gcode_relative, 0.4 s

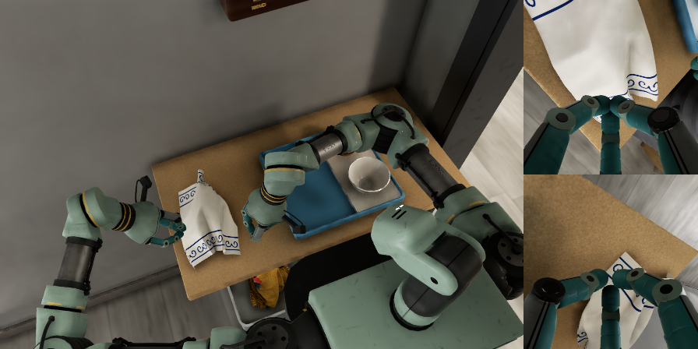R 359 154 84, 0 33 -94, -1 94 33, 6, tips 0 -12 147, 9 5 147, -9 5 147. L 425 327 96, 0 -57 -82, 0 -82 57, 0, tips 0 7 148, 7 -4 148, -7 -4 148. Base. Camera -74 246 1006, 53 -15 -84, -35 -94 -5

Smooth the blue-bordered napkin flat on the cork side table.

T1 G91 G1 X8.1 Y34.2 Z-27.6 A0.3 B0.1 C-0.1 S0.0
T1 M100 (thumb) 0.0 5.1 -1.7
T1 M100 (index) -5.8 -2.7 -2.5
T1 M100 (middle) 5.8 -2.8 -2.5
T2 G91 G1 X-32.9 Y-10.2 Z-32.6 A0.0 B0.0 C0.0 S37.1
T2 M100 (thumb) 0.0 -28.0 -21.4
T2 M100 (index) -34.3 19.6 -35.2
T2 M100 (middle) 31.4 18.4 -33.8
